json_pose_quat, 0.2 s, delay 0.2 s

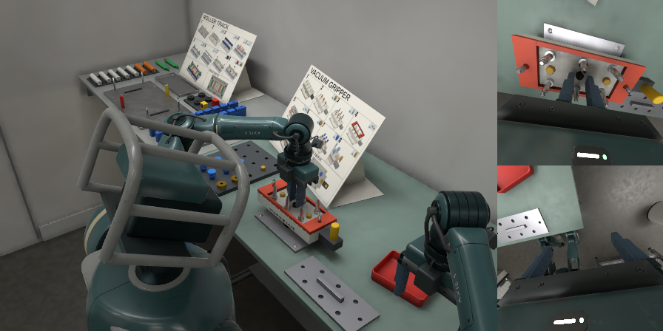R 376 -282 200, 0 0 -100, 0 -100 0, 110. L 490 193 89, 1 0 -100, 0 -100 0, 22. Base. Camera -160 -534 821, 48 69 -54, 82 -57 -1
{"right": {"position": [0.376, -0.282, 0.200], "rotation": [0.000, -1.000, 0.000, 0.000], "gripper": 0.110}, "left": {"position": [0.490, 0.193, 0.089], "rotation": [0.002, 1.000, -0.002, 0.003], "gripper": 0.022}, "base": [0.000, 0.000, 0.000]}

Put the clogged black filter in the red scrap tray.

{"right": {"position": [0.375, -0.282, 0.200]}, "left": {"position": [0.490, 0.193, 0.079]}}
